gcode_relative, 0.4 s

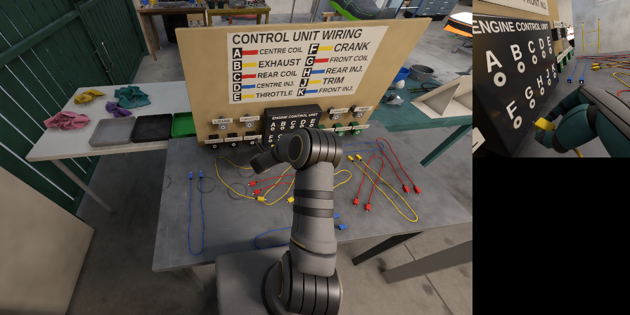R 604 -109 64, 82 -1 -57, -1 -100 0, 5, tips 14 26 104, 14 50 105, 6 37 53. Base. Head -8 49. Camera 17 148 706, 65 -9 -75, -14 -99 0

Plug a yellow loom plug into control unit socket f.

G91 G1 X5.5 Y0.1 Z-1.5 A0.0 B0.0 C0.0 S0.0
M100 (thumb) -0.3 -1.9 0.8
M100 (index) 0.3 -0.6 0.2
